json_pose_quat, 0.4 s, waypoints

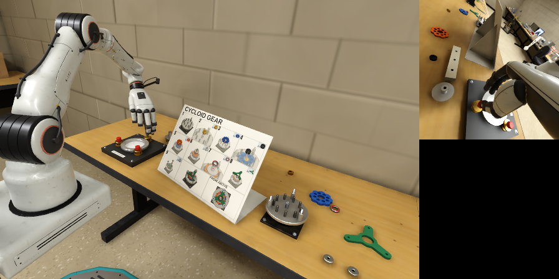R 604 105 98, 1 0 -100, -57 -82 -1, 30, tips 21 41 176, 33 92 178, 9 92 178, -14 57 94, -31 55 85. Base. Camera -213 -624 565, 81 39 -43, 46 -89 5
{"arm": {"position": [0.604, 0.105, 0.098], "rotation": [0.003, -0.954, 0.301, -0.003], "gripper": 0.030, "thumb": [0.021, 0.041, 0.176], "index": [0.033, 0.092, 0.178], "middle": [0.009, 0.092, 0.178], "ring": [-0.014, 0.057, 0.094], "little": [-0.031, 0.055, 0.085]}, "base": [0.000, 0.000, 0.000]}

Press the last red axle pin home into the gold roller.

{"arm": {"position": [0.602, 0.105, 0.075], "rotation": [-0.001, -0.953, 0.302, 0.001], "gripper": 0.029, "thumb": [0.022, 0.041, 0.177], "index": [0.033, 0.091, 0.178], "ring": [-0.014, 0.057, 0.093], "little": [-0.030, 0.056, 0.085]}}
